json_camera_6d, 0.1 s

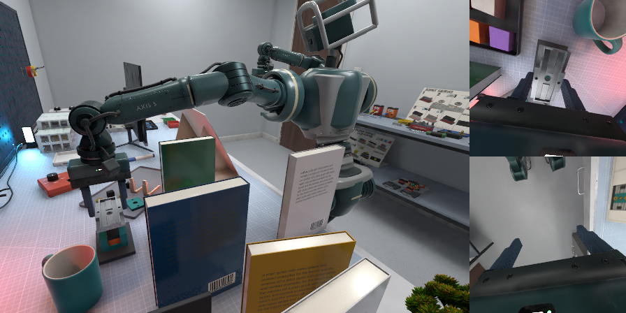R 139 -331 1211, -5 93 38, -86 15 -48, 110. L -293 116 537, -4 92 38, -87 15 -47, 56. Base. Camera 432, 5 -93 -38
{"right": {"position": [0.139, -0.331, 1.211], "rotation": [0.500, 0.348, -0.793, -0.865, 0.151, -0.479], "gripper": 0.110}, "left": {"position": [-0.293, 0.116, 0.537], "rotation": [0.496, 0.353, -0.793, -0.867, 0.154, -0.473], "gripper": 0.056}, "base": [0.000, 0.000, 0.000]}

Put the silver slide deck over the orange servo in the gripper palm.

{"right": {"position": [0.139, -0.331, 1.211], "rotation": [0.500, 0.348, -0.793, -0.865, 0.151, -0.479], "gripper": 0.110}, "left": {"position": [-0.294, 0.122, 0.539], "rotation": [0.496, 0.353, -0.793, -0.867, 0.153, -0.474], "gripper": 0.046}, "base": [0.000, 0.000, 0.000]}
